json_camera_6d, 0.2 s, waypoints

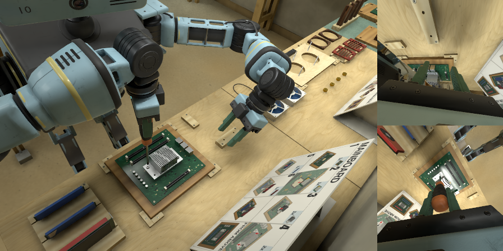R -104 3 654, -5 66 75, -32 -73 61, 29. L 117 29 826, -56 68 48, 36 72 -60, 53. Base. Camera 721, 8 -66 -75
{"right": {"position": [-0.104, 0.003, 0.654], "rotation": [-0.946, 0.207, -0.249, -0.319, -0.725, 0.610], "gripper": 0.029}, "left": {"position": [0.117, 0.029, 0.826], "rotation": [0.744, 0.165, 0.647, 0.359, 0.719, -0.596], "gripper": 0.053}, "base": [0.000, 0.000, 0.000]}

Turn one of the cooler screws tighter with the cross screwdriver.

{"right": {"position": [-0.096, -0.017, 0.631], "rotation": [-0.875, 0.333, -0.351, -0.481, -0.681, 0.553], "gripper": 0.000}, "left": {"position": [0.117, 0.029, 0.826], "rotation": [0.744, 0.165, 0.647, 0.359, 0.719, -0.596], "gripper": 0.053}, "base": [0.000, 0.000, 0.000]}
